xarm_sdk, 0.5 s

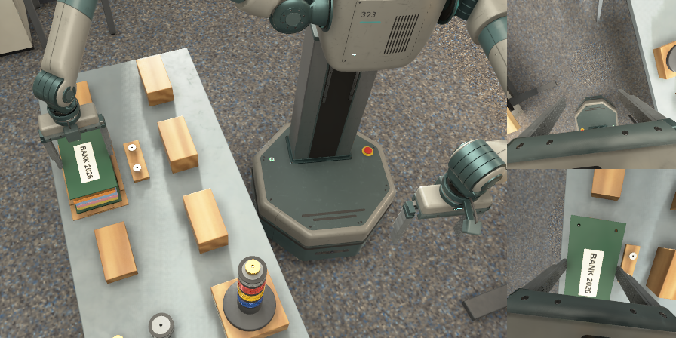R 271 -781 886, 0 1 -100, -23 97 1, 116. L 639 -27 1026, 0 0 -100, 0 -100 0, 128. Base. Camera 1058 -482 1986, -54 10 -84, 12 99 4
right.set_servo_cartesian([270.7, -781.3, 885.5, 179.7, 0.0, -166.8])
right.set_gripper_position(772)
left.set_servo_cartesian([639.3, -27.0, 1026.0, -179.9, 0.2, 0.0])
left.set_gripper_position(850)
base.move(0.0, 0.0, 0.0)

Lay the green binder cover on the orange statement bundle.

right.set_servo_cartesian([271.0, -782.9, 882.6, 179.7, 0.0, -166.8])
right.set_gripper_position(706)
left.set_servo_cartesian([639.1, -26.8, 1026.1, -179.9, 0.1, 0.0])
base.move(-0.1, 0.0, 0.0)
